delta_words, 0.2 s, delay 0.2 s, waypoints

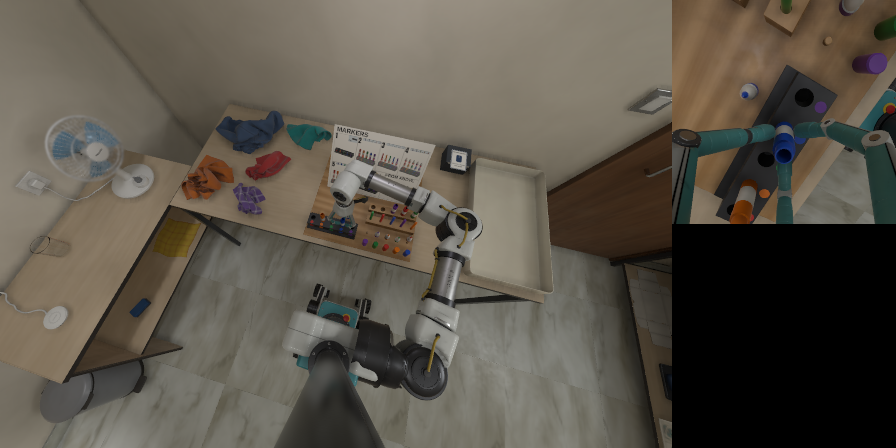R 28 916 364, 0 100 0, -26 0 -97, 22, tips 0 -17 198, 16 9 199, -15 9 199. Base. Camera 998, 0 93 36, 100 0 0

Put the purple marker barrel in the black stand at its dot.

R near 1 tipaway 0 open 9t500495501i503502500m496502500 B500500500
